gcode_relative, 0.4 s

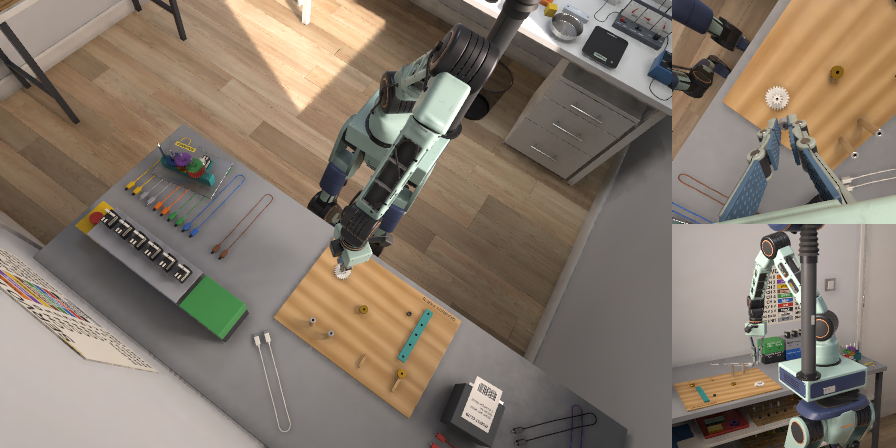R 426 113 142, 0 0 -100, 60 80 0, 13. Base. Camera 781 187 1173, -39 -14 -91, -56 82 11

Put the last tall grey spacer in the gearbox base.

G91 G1 X-2.2 Y-108.4 Z10.7 A0.3 B-0.3 C-3.1 S9.2
